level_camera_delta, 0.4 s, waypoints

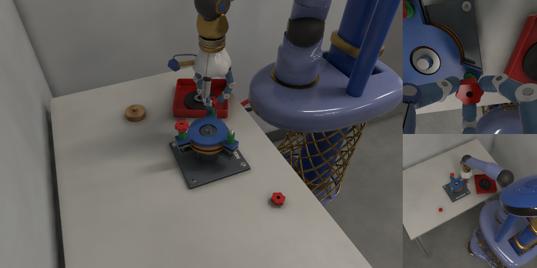R 19 503 658, 0 100 0, 30 0 95, 26, tips 0 -21 145, 18 10 146, -18 10 146. Camera 647, -1 69 73, 100 1 0

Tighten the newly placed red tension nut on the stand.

R500500500500537500486t500510496i485493493m515492492
